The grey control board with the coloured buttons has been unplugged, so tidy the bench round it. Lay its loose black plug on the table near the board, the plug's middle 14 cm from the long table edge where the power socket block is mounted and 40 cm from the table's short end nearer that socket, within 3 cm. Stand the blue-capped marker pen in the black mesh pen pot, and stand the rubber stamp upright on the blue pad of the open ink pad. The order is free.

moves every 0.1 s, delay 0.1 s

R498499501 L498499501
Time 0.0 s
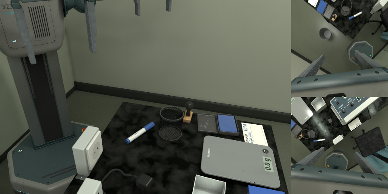C533 R451559382500600500414500450128e372524384 L505560493500600500414500450128e510505577

L499499501
L500499501500499500500
L502500501499498500500
L505501502498496501500
R499499500 L508502504498495501500e502509506
L511504505497493502500e502511508
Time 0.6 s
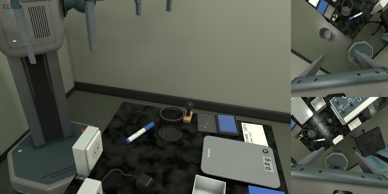C533 R451559382500600500414500450128e372524384 L506560493499600499415499448128e510506578

L514506506497491502500e502513510
L516507506496490502500e503518511
L519510506496489503500e504522511
L520512506496487504500e505525511
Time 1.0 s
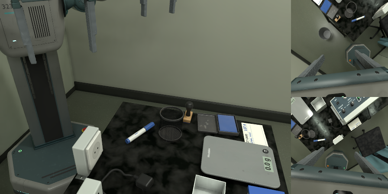C533 R451559382500600500414500450128e372523384 L511562495497600496420495441128e511511582

L522515506496486504500e506528511
L523518506496486505500e507531510
L523521504496486505500e508534508
L523524502496485506500e509537506
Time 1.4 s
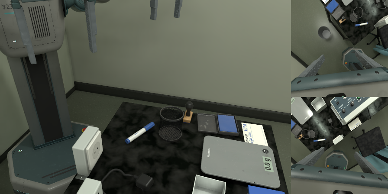C533 R451559382500600500414500450128e372524384 L520568497492599489432486428128e513524587

L522527500496485506500
L521530497497485507500e510540500
L520533493497486507500e511540495
L518535489498487507500e513543490
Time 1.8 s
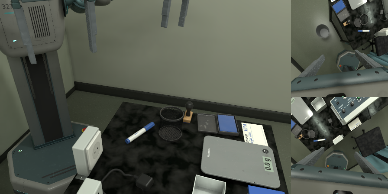C533 R451559382500600500414500450128e372524384 L527577497486598482446478419128e516537588

L516537485499487507500e515544484
L514538481500488507500e517543479
L511538476501490507500e516544473
Re503500502 L509536472502491506500e516540469
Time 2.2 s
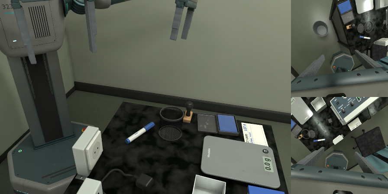C533 R451559382500600500414500450128e372524384 L533588493481596479459473413128e519547584

L507535468503492505500e516536465
L505533464503492503500e515531462
L503531460504493503500e515528457
L501528460505494501500e514522454
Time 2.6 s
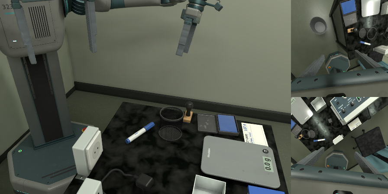C533 R451559382500600500414500450128e372523384 L536600483477595479470473409128e524558574

L500524459505495500500e513514453
L500520459505496498500e511510454
L500515460505496497500e510504453
L499512461506497496500e508502455
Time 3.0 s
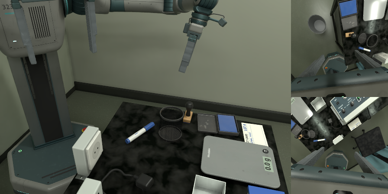C533 R451559382500600500414500450128e372523384 L537610467477596484477479405128e529565556

L500509463506497495500e507497455
L500506465506497494500e506493455
L501502467505497493500e504491460
L502499470505498493500e503489460
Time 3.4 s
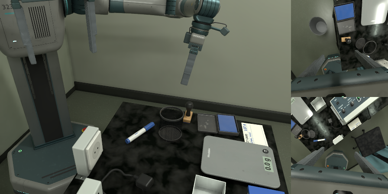C533 R451559382500600500414500450128e372523384 L537613457481598490479486403128e531564545

L502497473504498492500e502488463
L503496476504498492500e501487466
L503494478503498492500e500486470
L504493481503498493500e499488474
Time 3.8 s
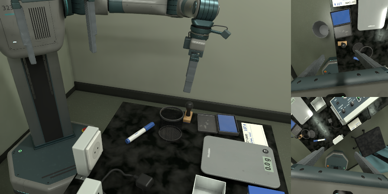C533 R451559382500600500414500450128e372524384 L538614447489599495480493402128e532560533

L504493484503498494500e499488476
L503494488502498494500e499490481
L502495490502499495500e499492485
L502495493501499496500
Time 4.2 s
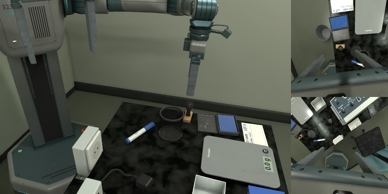C533 R451559382500600500414500450128e372523384 L540612441496600499482498402128e532555526

hold
hold
L499498500
hold
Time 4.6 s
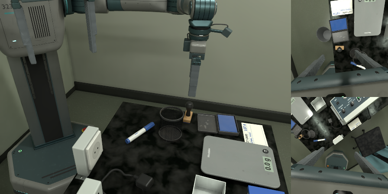C533 R451559382500600500414500450128e372523384 L541611439499600500483500401128e532554524

hold
hold
hold
L498497501
L497497501
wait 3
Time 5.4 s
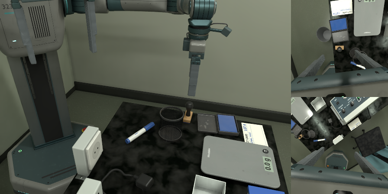C533 R451559382500600500414500450128e372523384 L540610439499600500483500401128e532554524

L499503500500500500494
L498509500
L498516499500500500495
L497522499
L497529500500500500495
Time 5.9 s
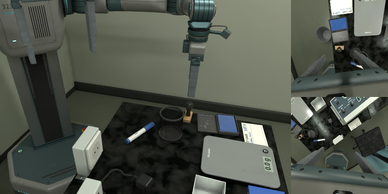C533 R451559382500600500414500450128e372523384 L540613439499600500483500401117e532555524

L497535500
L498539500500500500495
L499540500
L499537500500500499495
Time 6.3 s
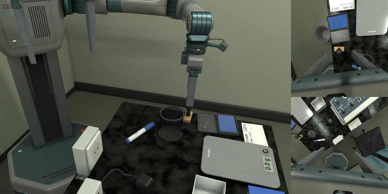C533 R451559382500600500414500450128e372523384 L540624439499600500483500401107e532559524

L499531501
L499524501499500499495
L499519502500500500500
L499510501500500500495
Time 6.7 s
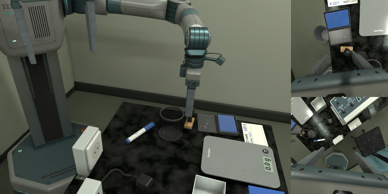C533 R451559382500600500414500450128e372523384 L540635439500600500483500401097e531564524

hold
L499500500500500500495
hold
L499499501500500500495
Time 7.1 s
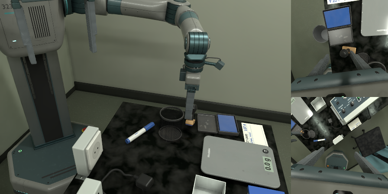C533 R451559382500600500414500450128e372523384 L540638439500600500483500401088e531565524

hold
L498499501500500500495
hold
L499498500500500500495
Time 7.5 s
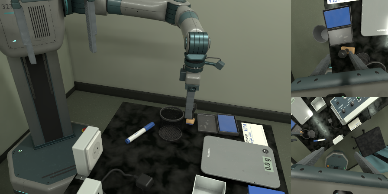C533 R451559382500600500414500450128e372523384 L540638439499600500483500401078e531565524

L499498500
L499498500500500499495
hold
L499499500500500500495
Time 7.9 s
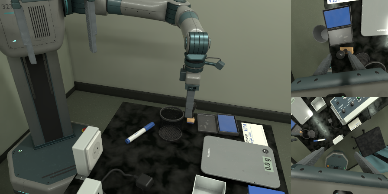C533 R451559382500600500414500450128e372523384 L540638439499600500483500401068e531565524

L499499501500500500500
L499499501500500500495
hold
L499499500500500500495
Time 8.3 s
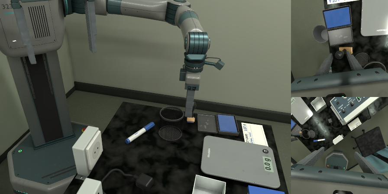C533 R451559382500600500414500450128e372523384 L540638439500600500483500401058e531565524

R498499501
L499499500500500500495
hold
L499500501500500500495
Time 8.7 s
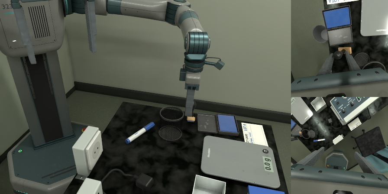C533 R451559382500600500414500450128e372523384 L540638439499600500483499401049e531565524

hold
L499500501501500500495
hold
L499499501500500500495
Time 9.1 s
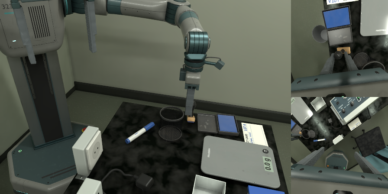C533 R451559382500600500414500450128e372523384 L540638439499600500483499401039e531565524

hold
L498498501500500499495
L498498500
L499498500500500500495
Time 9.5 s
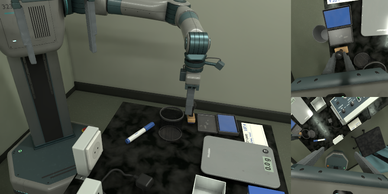C533 R451559382500600500414500450128e372523384 L540638439499600500483500401029e531565524

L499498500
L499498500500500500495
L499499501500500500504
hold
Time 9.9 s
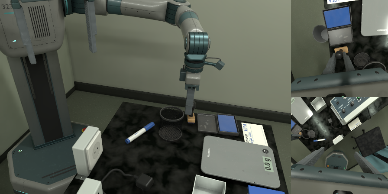C533 R451559382500600500414500450128e372523384 L540638439499600500483500401028e531565524

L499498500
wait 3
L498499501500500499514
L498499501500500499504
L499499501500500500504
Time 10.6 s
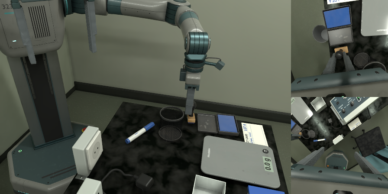C533 R451559382500600500414500450128e372523384 L540638439499600500483500401033e531565524

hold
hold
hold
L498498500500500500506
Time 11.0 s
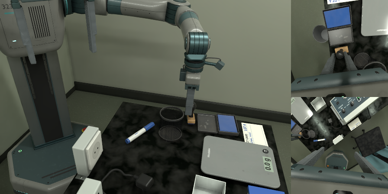C533 R451559382500600500414500450128e372523384 L540638439499600500483500401037e531565524

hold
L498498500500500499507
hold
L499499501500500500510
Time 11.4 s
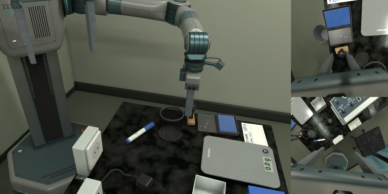C533 R451559382500600500414500450128e372523384 L540638439499600500483500401050e531565524

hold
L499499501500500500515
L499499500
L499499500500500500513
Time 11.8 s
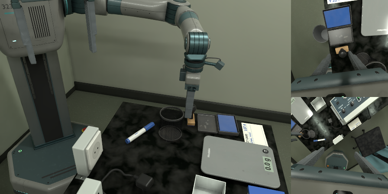C533 R451559382500600500414500450128e372523384 L540638439499600500483500401075e531565524

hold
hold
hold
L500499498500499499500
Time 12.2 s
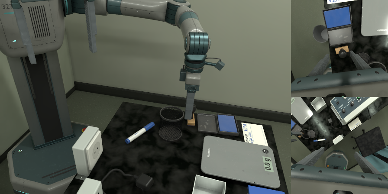C533 R451559382500600500414500450128e372523384 L540638439499600500483500401088e531565524

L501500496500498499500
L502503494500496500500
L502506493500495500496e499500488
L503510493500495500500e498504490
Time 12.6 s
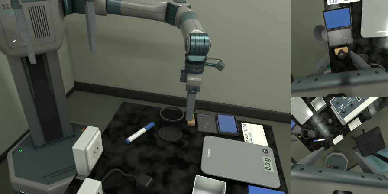C533 R451559382500600500414500450128e372523384 L541640437499600500487500401083e531566522

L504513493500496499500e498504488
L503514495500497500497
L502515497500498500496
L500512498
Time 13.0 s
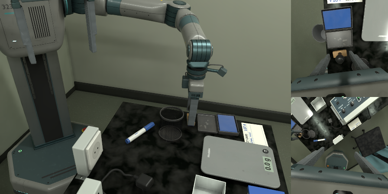C533 R451559382500600500414500450128e372523384 L542644436499600501490500400080e531566520

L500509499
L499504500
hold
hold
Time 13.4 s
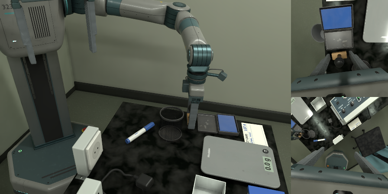C533 R451559382500600500414500450128e372523384 L542647435499600500491500400080e530568519

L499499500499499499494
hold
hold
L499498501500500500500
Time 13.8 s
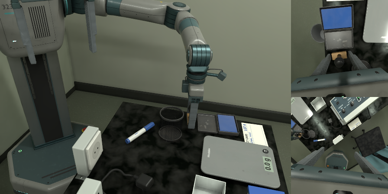C533 R451559382500600500414500450128e372523384 L542647435500600500492500400074e530568519

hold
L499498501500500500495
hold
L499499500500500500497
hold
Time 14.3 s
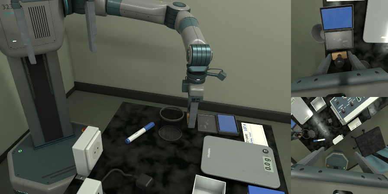C533 R451559382500600500414500450128e372523384 L543647435500600500492500400066e530568519

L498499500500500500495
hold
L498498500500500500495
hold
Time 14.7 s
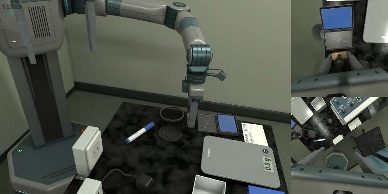C533 R451559382500600500414500450128e372523384 L542647435500600500492500400061e530568519

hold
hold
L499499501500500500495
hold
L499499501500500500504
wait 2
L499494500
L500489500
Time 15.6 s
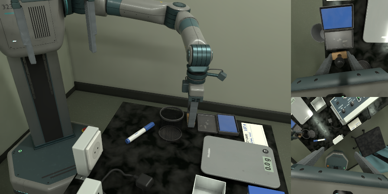C533 R451559382500600500414500450128e372523384 L542647435499600500492500400059e530568519

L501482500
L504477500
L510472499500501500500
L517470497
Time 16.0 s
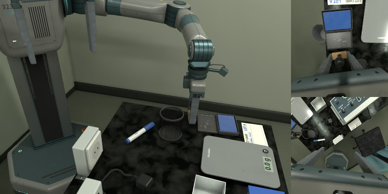C533 R451559382500600500414500450128e372523384 L544641435499600500491500400059e531566519

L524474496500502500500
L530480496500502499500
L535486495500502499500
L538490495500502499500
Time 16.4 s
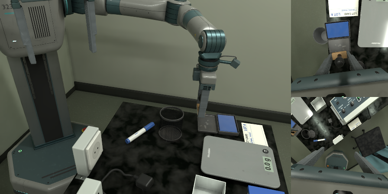C533 R451559382500600500414500450128e372523384 L553634434499600500489500401059e530563516

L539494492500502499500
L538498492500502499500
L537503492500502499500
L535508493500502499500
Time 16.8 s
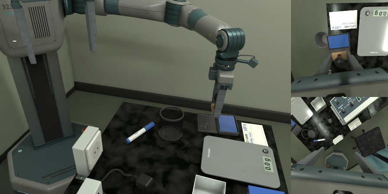C533 R451559382500600500414500450128e372523384 L565633431499600500487500401059e529562510

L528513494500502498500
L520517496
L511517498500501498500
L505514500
